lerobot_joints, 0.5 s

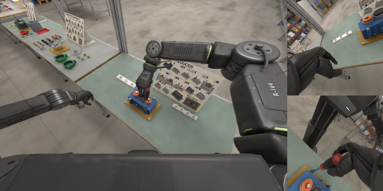R joints 94 23 -101 91 132 -78 -89, 416 -9 1149, -1 0 -100, -86 51 0, 37, tips 12 14 104, 20 63 105, 6 64 105, -8 33 55, -18 33 50. L joints 44 87 -71 127 42 -42 50, 421 325 1042, 0 0 -100, -99 17 0, 10, tips 13 -24 105, 13 -56 106, 5 -37 62, -9 -34 55, -18 -33 50. Torso joints 893. Base. Head 0 56. Camera 125 4 1551, 56 0 -83, 0 -100 0
{"right_j1.pos": 94.4, "right_j2.pos": 23.1, "right_j3.pos": -100.7, "right_j4.pos": 90.7, "right_j5.pos": 131.7, "right_j6.pos": -78.1, "right_j7.pos": -89.2, "right_grip.pos": 45, "right_thumb_x.pos": 12.1, "right_thumb_y.pos": 14.3, "right_thumb_z.pos": 104.4, "right_index_x.pos": 19.8, "right_index_y.pos": 63.2, "right_index_z.pos": 105.3, "right_middle_x.pos": 5.7, "right_middle_y.pos": 63.7, "right_middle_z.pos": 105.3, "right_ring_x.pos": -8.0, "right_ring_y.pos": 33.4, "right_ring_z.pos": 54.9, "right_little_x.pos": -17.7, "right_little_y.pos": 32.6, "right_little_z.pos": 49.8, "left_j1.pos": 43.7, "left_j2.pos": 86.9, "left_j3.pos": -70.7, "left_j4.pos": 126.9, "left_j5.pos": 41.6, "left_j6.pos": -42.0, "left_j7.pos": 50.4, "left_grip.pos": 12, "left_thumb_x.pos": 13.0, "left_thumb_y.pos": -23.7, "left_thumb_z.pos": 105.0, "left_index_x.pos": 12.7, "left_index_y.pos": -55.7, "left_index_z.pos": 105.7, "left_middle_x.pos": 5.4, "left_middle_y.pos": -36.7, "left_middle_z.pos": 62.3, "left_ring_x.pos": -8.5, "left_ring_y.pos": -33.9, "left_ring_z.pos": 55.3, "left_little_x.pos": -18.1, "left_little_y.pos": -33.2, "left_little_z.pos": 49.7, "t1.pos": 892.9, "forward.pos": 0.0, "left.pos": 0.0, "turn_left.pos": 0.0, "pan.pos": 0.0, "tilt.pos": 55.9}

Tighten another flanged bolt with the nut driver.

{"right_j1.pos": 94.7, "right_j2.pos": 24.4, "right_j3.pos": -101.2, "right_j4.pos": 92.3, "right_j5.pos": 131.2, "right_j6.pos": -75.0, "right_j7.pos": -85.0, "right_grip.pos": 18, "right_thumb_x.pos": 13.2, "right_thumb_y.pos": 25.2, "right_thumb_z.pos": 102.6, "right_index_x.pos": 19.0, "right_index_y.pos": 55.8, "right_index_z.pos": 104.5, "right_middle_x.pos": 4.7, "right_middle_y.pos": 55.9, "right_middle_z.pos": 104.4, "right_ring_x.pos": -8.0, "right_ring_y.pos": 33.4, "right_ring_z.pos": 54.2, "right_little_x.pos": -17.2, "right_little_y.pos": 32.8, "right_little_z.pos": 49.3, "left_j1.pos": 43.7, "left_j2.pos": 86.8, "left_j3.pos": -70.7, "left_j4.pos": 126.8, "left_j5.pos": 41.5, "left_j6.pos": -41.9, "left_j7.pos": 50.5, "left_grip.pos": 12, "left_thumb_x.pos": 12.8, "left_thumb_y.pos": -23.2, "left_thumb_z.pos": 105.0, "left_index_x.pos": 12.6, "left_index_y.pos": -55.4, "left_index_z.pos": 105.7, "left_middle_x.pos": 5.3, "left_middle_y.pos": -36.0, "left_middle_z.pos": 61.7, "left_ring_x.pos": -8.6, "left_ring_y.pos": -33.9, "left_ring_z.pos": 55.0, "left_little_x.pos": -18.1, "left_little_y.pos": -33.3, "left_little_z.pos": 49.7, "t1.pos": 893.4, "forward.pos": 0.0, "left.pos": -0.1, "turn_left.pos": 0.0, "pan.pos": -0.1, "tilt.pos": 55.9}
